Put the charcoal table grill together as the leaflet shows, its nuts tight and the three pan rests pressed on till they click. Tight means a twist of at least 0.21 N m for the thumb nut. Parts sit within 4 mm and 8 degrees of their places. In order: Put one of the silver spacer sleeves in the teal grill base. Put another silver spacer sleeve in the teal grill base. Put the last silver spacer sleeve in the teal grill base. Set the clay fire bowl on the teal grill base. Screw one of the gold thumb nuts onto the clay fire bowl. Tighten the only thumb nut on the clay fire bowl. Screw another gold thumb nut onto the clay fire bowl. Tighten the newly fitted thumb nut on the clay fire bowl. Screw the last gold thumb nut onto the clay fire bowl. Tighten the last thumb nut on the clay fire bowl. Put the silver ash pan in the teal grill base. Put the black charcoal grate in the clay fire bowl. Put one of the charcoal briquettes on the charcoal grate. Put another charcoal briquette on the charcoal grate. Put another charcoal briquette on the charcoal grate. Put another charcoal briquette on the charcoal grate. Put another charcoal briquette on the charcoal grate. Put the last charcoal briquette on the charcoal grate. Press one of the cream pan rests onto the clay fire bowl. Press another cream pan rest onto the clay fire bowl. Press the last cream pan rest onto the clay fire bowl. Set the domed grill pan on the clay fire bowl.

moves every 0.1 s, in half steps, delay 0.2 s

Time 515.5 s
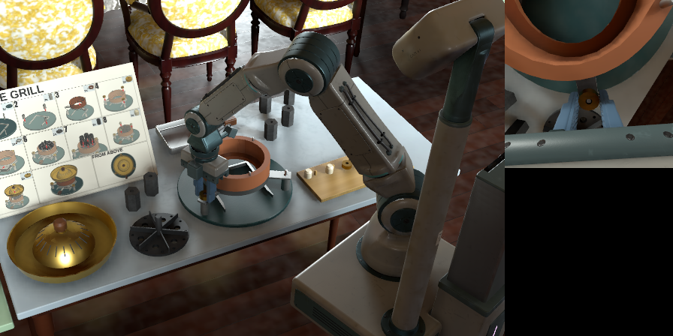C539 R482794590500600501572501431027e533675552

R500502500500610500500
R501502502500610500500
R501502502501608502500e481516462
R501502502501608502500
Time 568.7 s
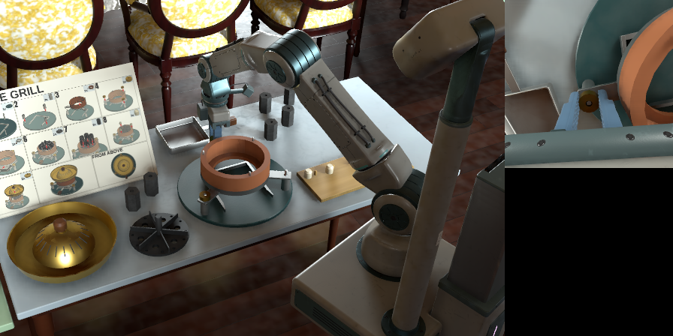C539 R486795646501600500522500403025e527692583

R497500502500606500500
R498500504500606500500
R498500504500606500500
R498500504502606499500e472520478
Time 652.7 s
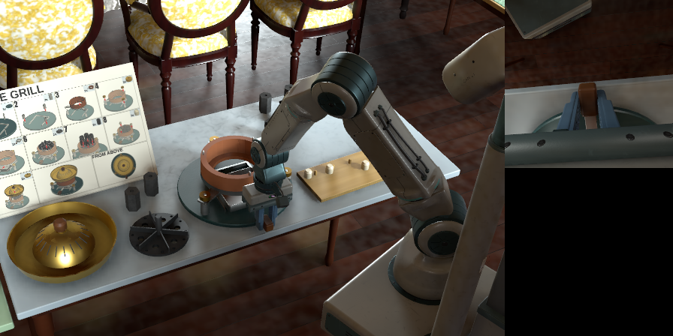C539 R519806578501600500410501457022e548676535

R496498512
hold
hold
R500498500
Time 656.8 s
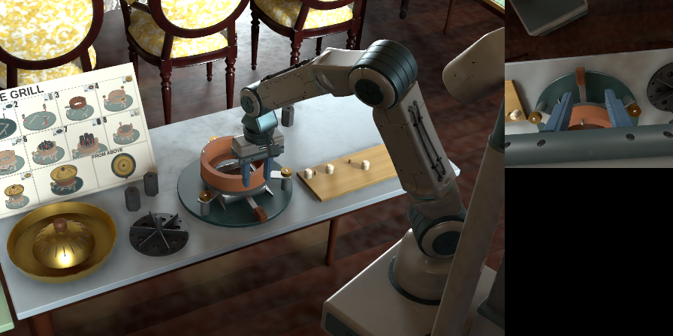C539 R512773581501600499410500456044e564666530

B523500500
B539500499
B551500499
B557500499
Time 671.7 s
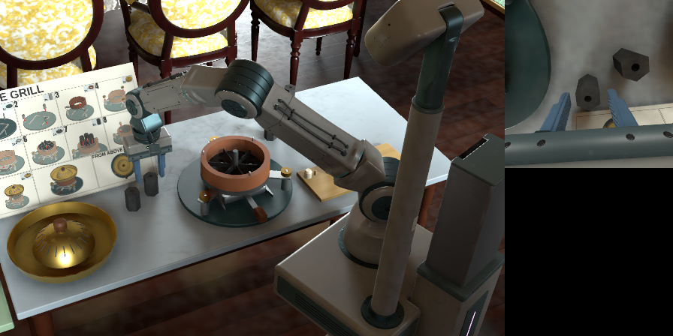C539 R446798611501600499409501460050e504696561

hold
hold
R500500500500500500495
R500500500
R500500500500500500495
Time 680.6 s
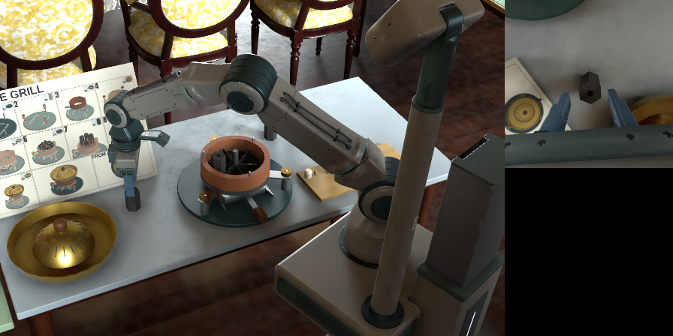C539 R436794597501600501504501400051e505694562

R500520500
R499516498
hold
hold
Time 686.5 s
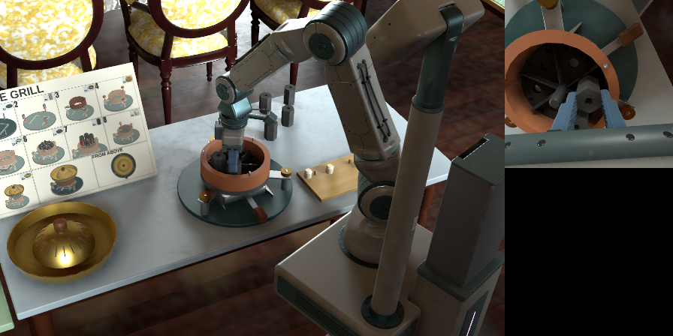C539 R499782606501600501493501400032e545664561

R500500500500500500511
hold
hold
hold
hold
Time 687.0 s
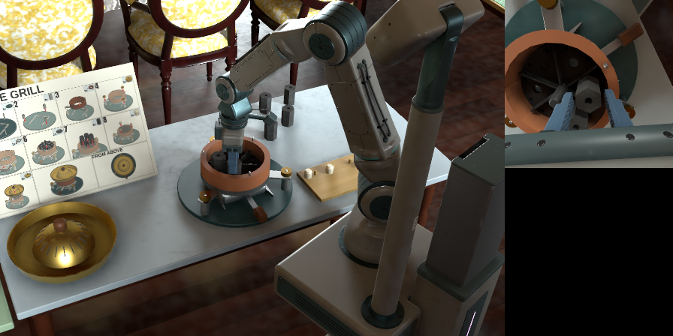C539 R499782606501600501493501400043e545664561

R501490502
R503478501
R506456506
R508442516
R517454546
R528480575500500500508
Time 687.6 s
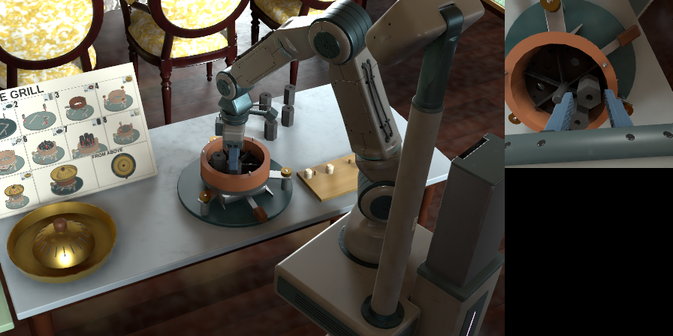C539 R499777606501600501493501400043e549662560

R530498592
R531502594500498500500
R532502591500498500500
R532502591
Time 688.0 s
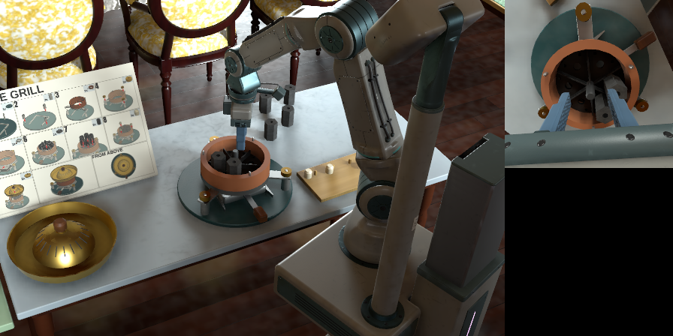C539 R504771619501600501493501400051e550662564

R532504591
R534504592
R535506594500498500500e475526551
R535506594
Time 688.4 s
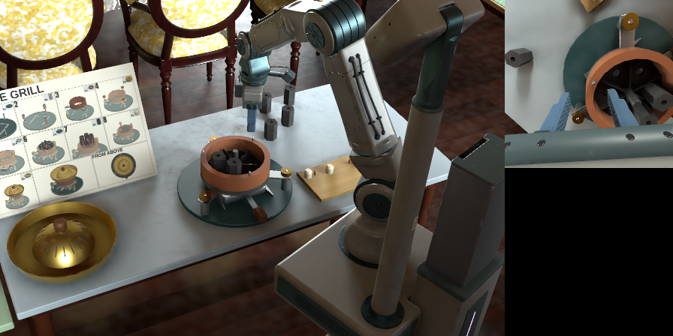C539 R511772639501600500494500400051e545666573

R533508593
R532510588
R529532579
R524556565
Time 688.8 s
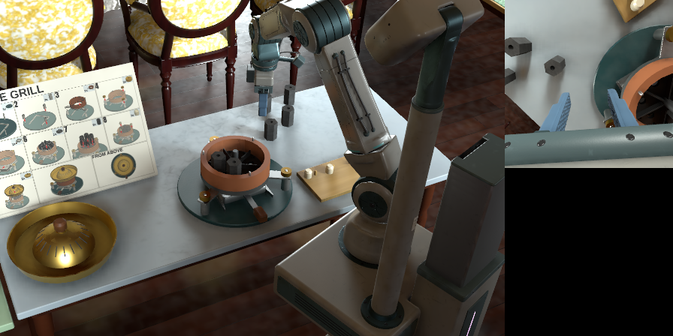C539 R518773658501600500495500400051e541672585

R515570543
R508568521
R502552511e483524522
R501534509
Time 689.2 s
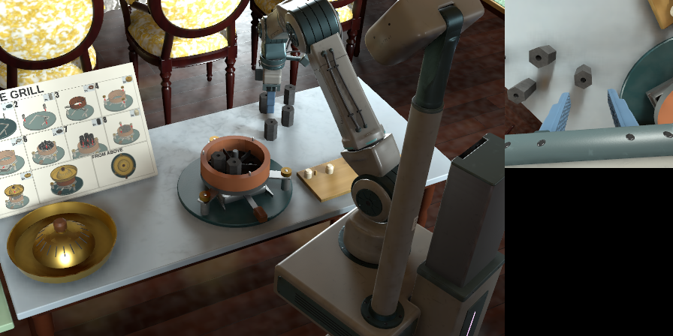C539 R523783672501600499495500400051e538680598

R500514504
R500504500
hold
R500500500
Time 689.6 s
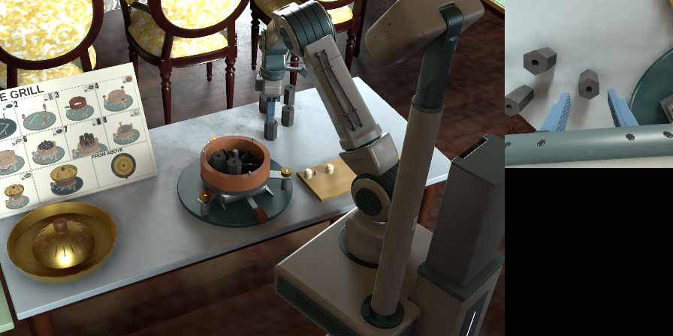C539 R523791673501600500495500400051e536684601

hold
R502504499
R502510499
R502520499500502500500
R503526498500504500500
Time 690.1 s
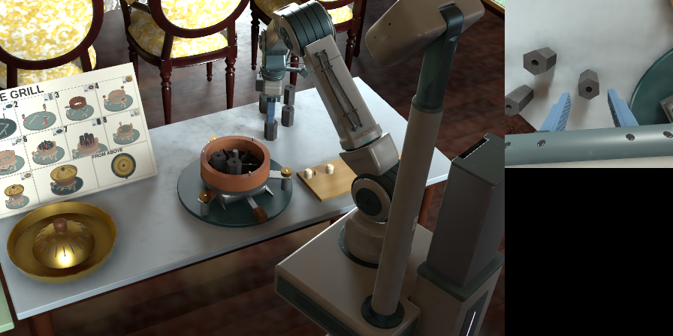C539 R523791673501600500495500400051e536684601

R503528498500504500500
R503528501500504500500
R501522502
R501514502501502502500
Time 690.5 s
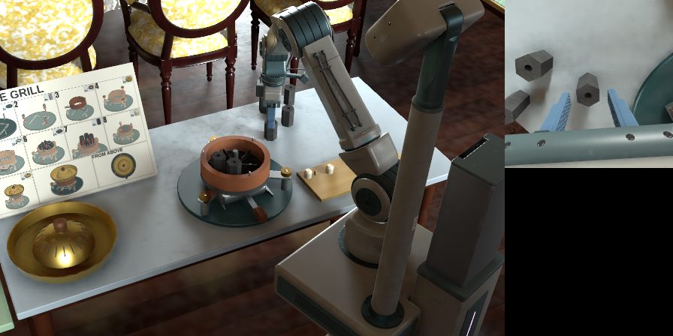C539 R524796673501600500493500400051e535685603

R502506499
hold
hold
R500498500500500500495
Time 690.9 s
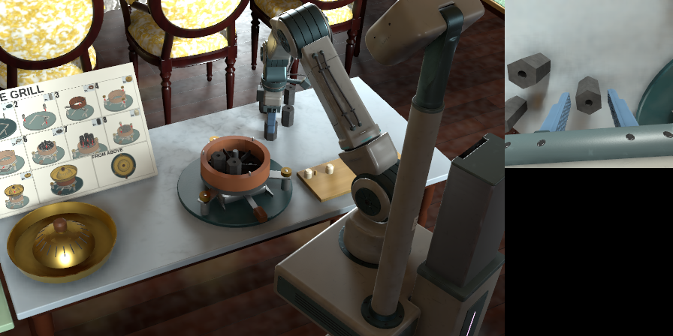C539 R524799673501600500491500400051e535687605

hold
R500500500500500500495
hold
R500500500500500500495
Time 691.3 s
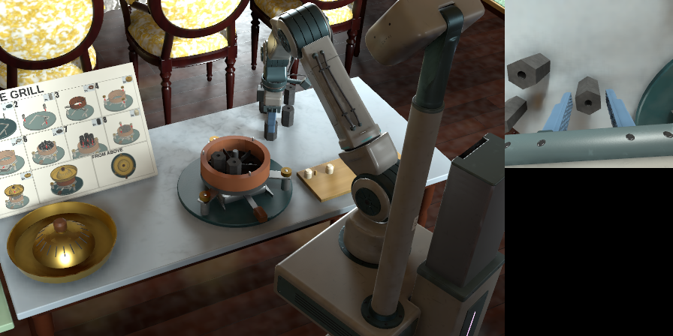C539 R524799673500600500491500400046e535686604

hold
R500500500500500500495
hold
R500500500500500500495
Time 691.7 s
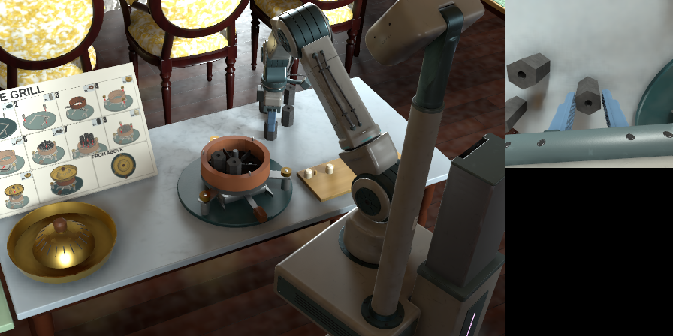C539 R524799673500600500491500400036e535687604

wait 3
R498490501
R498476501
R498452501
R501432502
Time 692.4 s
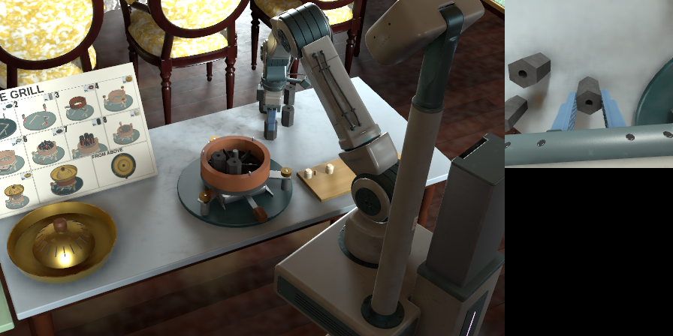C539 R524798673501600500491500400032e535686604

R502414499e513470468
R503406498499500498500
R500402496
R497404492
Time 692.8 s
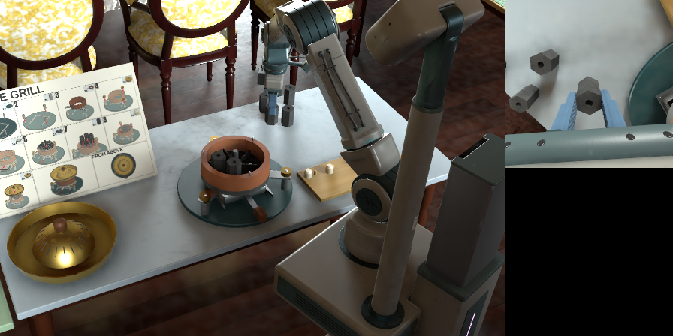C539 R524783673500600501491501400032e537681599

R484422470
R468448442500498500500
R458474422
R455490417
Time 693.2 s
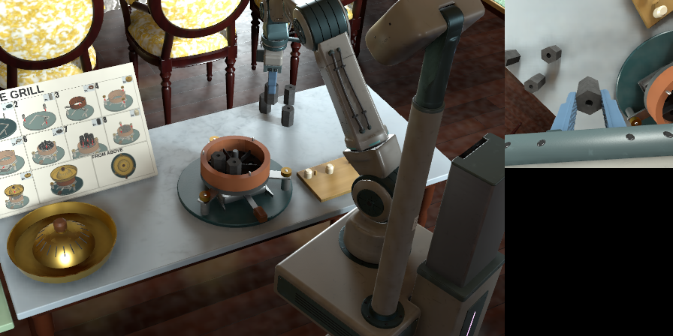C539 R522765669501600500491500400032e542674591

R454498416
R453500414e505482447
R454500413
R453502414
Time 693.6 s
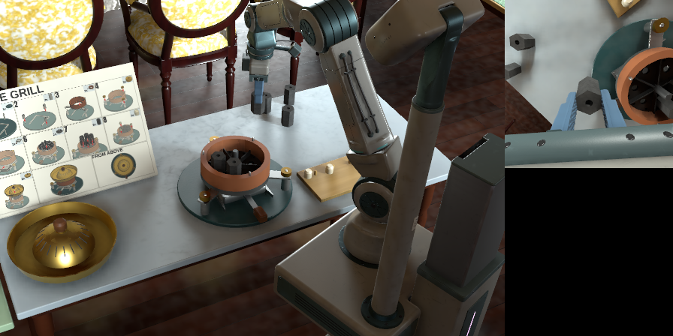C539 R513763652501600501492501400032e544668580

R456510415
R459524420
R471546447
R488560477
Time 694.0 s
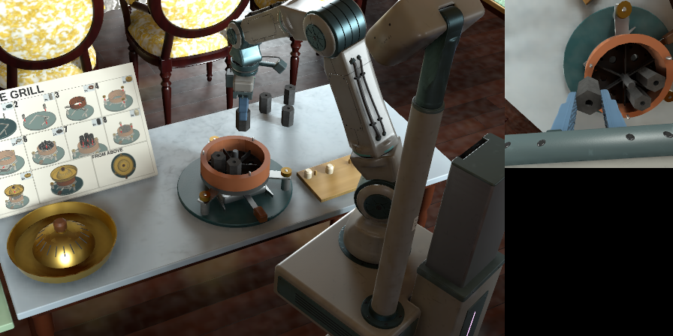C539 R503765634501600501492501400032e546665570

R498552497
R502532499
R502514499500498500500
hold
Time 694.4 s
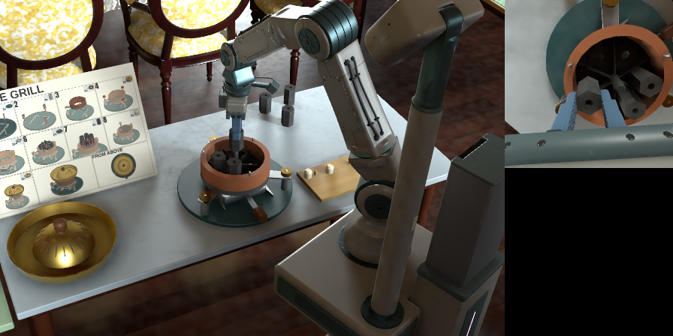C539 R500775629501600500492500400032e542666569

R500500500
hold
R500500500
R500504500
R501510497
R501516497
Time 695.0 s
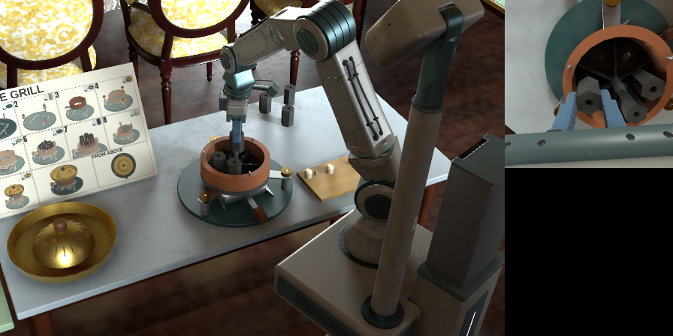C539 R501777629501600500493500400032e541667570

R502518499
R501516502
R501514502
R501510502
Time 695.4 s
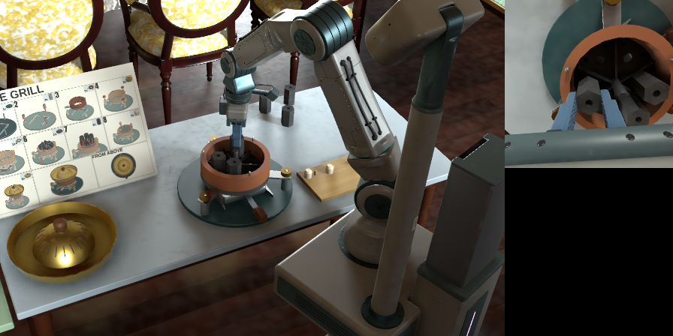C539 R501780628501600500493500400032e540668571

R500506500
R500502500
hold
hold
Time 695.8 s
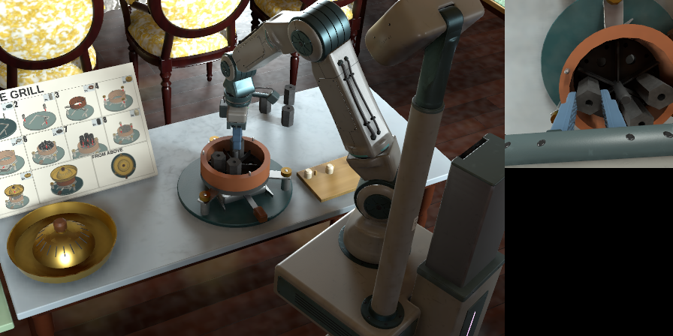C539 R501782629501600500493500400032e539668572

R501500502500502500515
R500500500500502500511
R500500500
hold
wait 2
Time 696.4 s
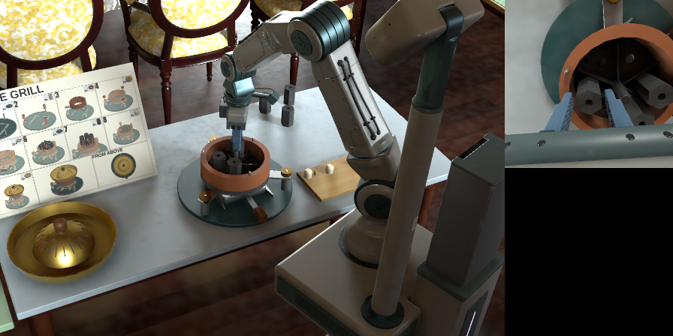C539 R501782629501600500492500400043e539668572

R500492500
R500482500
R501464502
R503452508500502500500
R515456528500514500500e512494497
R529470550500526500500
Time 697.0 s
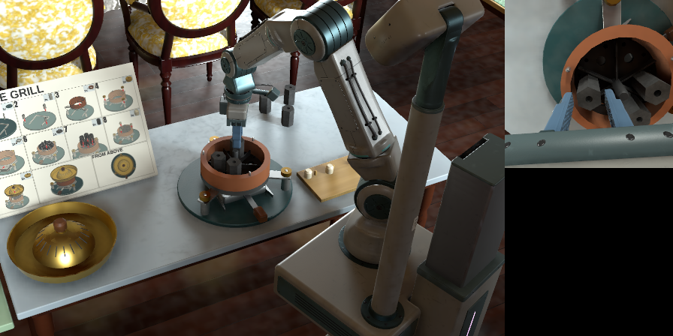C539 R501778629501600500492500400043e541667571

R536488565500536500500
R538498568500540500508
R541504569500540500500
R541504569500540500500
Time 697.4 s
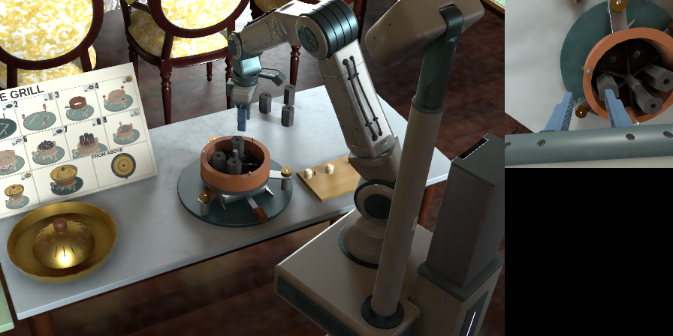C539 R506771637501600500476500403043e542667572

R542504570500540500500
R540504571500538500500
R539504570500538500500e478526540
R539502570500540500500
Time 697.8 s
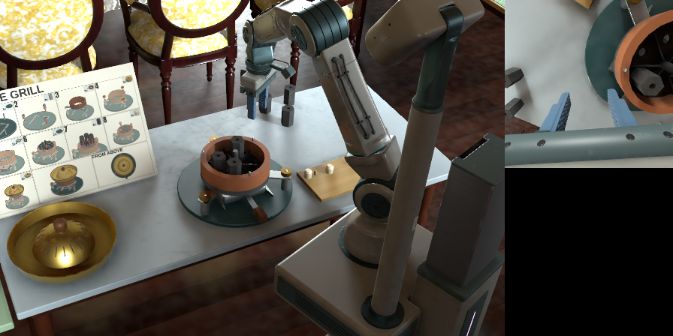C539 R514772652501600500449500414051e539670580

R538500568500540500500
R541500569500540500500
R542502566500538500500
R539504565502538499500
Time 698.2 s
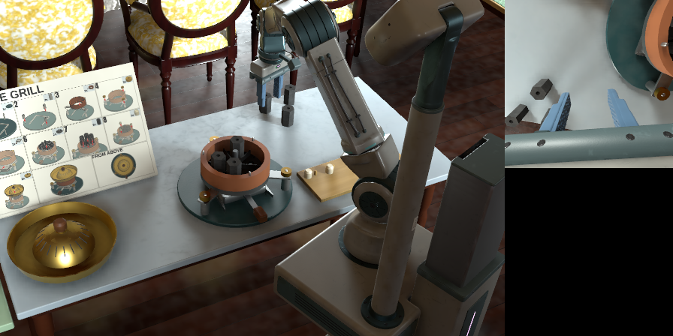C539 R522773666501600499427500432051e536676589

R536512565502540499500
R532522562500540500500
R528542551501540502500
R520560539501536502500e483546541
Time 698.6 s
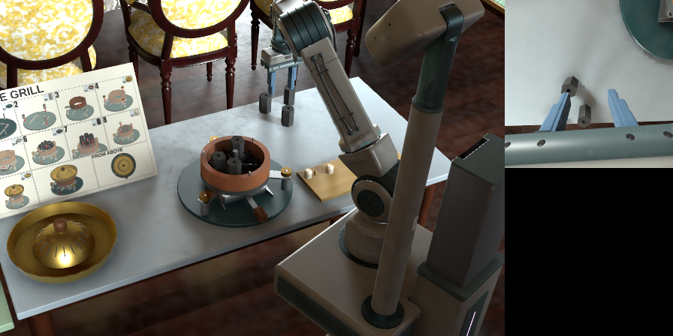C539 R530774680501600499411500455051e534683599

R513564525502524499500
R508558516502512499500
R505540508
R503526505
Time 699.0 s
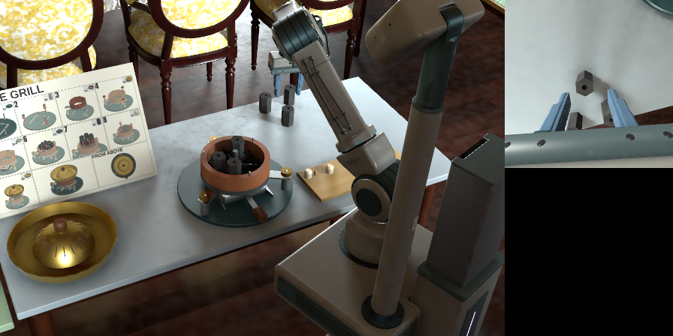C539 R535784689501600499402500479051e532692608

R501512502
hold
hold
hold
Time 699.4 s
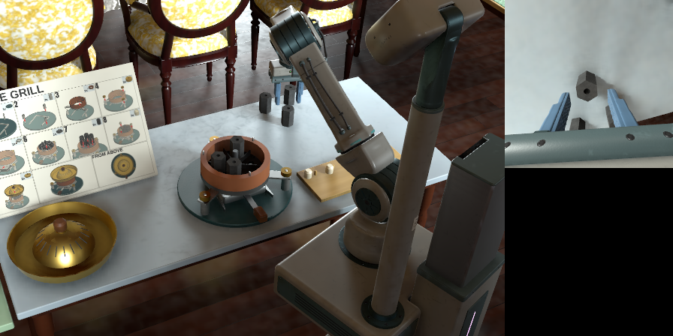C539 R536791690500600499402500480051e531695611

R500506500
R501512502
R501520502
R501526502
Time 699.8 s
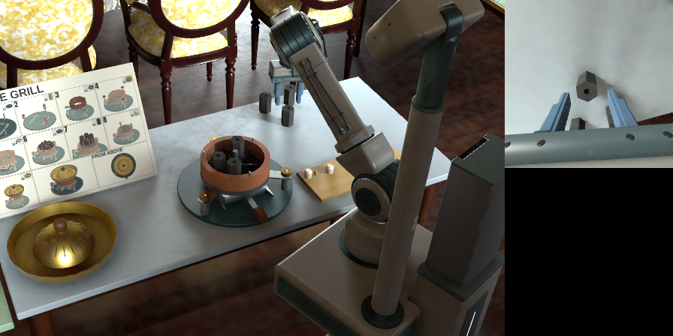C539 R536791690500600499402500480051e531695611

R503528501
R503526501
R503520501
R501516502
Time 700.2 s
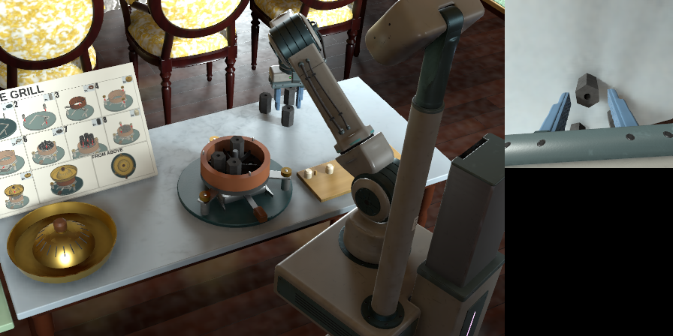C539 R536796690501600499402500480051e531697612

hold
hold
hold
R500500500500500500495
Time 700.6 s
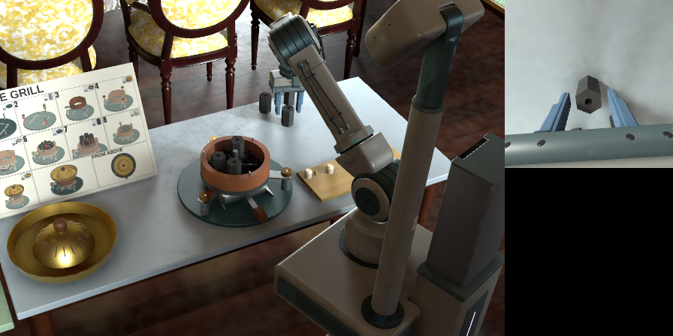C539 R536800691500600499402500480051e531699614

hold
R502500499500500500495
hold
R500500500500500500495
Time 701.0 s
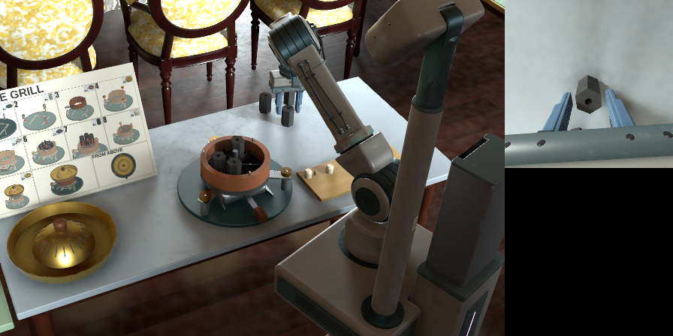C539 R536799691500600499402500480046e531699614

hold
R500500500500500500495
hold
R500498500500500500495
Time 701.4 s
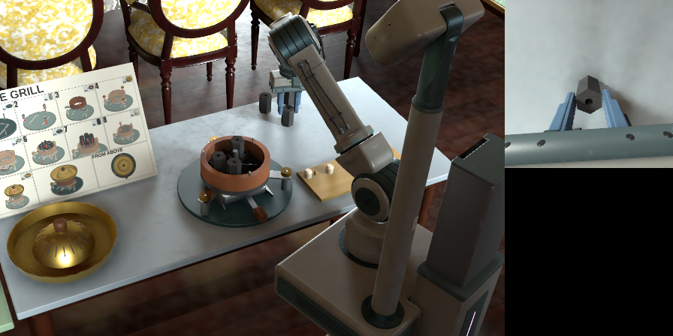C539 R536800691500600499402500480036e531699614

hold
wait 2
R500490500
R500478500
R500454500
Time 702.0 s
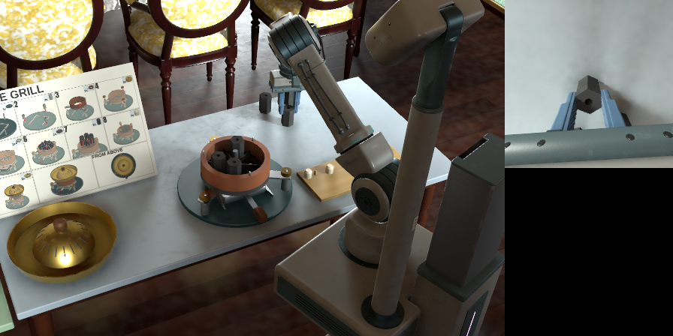C539 R536799691500600499402500480032e531699614

R499432503
R498410504500496500500e509472480
R495400503497492499500
R497398499499492498500
